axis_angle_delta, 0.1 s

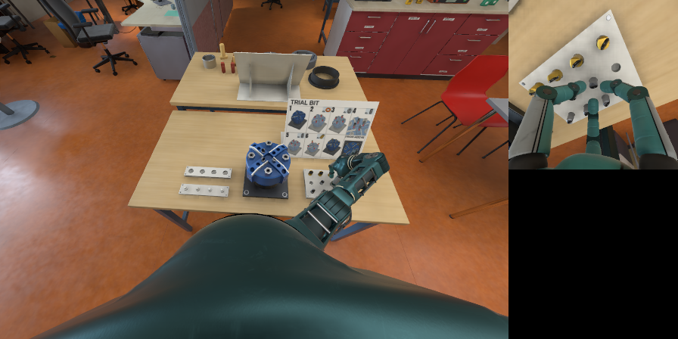R 442 -422 60, 0 0 -100, -95 -30 0, 26, tips 0 -22 152, 18 11 152, -19 11 152. Camera 98 -7 767, 53 -5 -85, -9 -100 0

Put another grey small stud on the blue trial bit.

position: 0.0 0.1 -0.5; gripper: 2.6; thumb: 0.0 0.0 0.0; index: 0.0 0.0 0.0; middle: 0.0 0.0 0.0
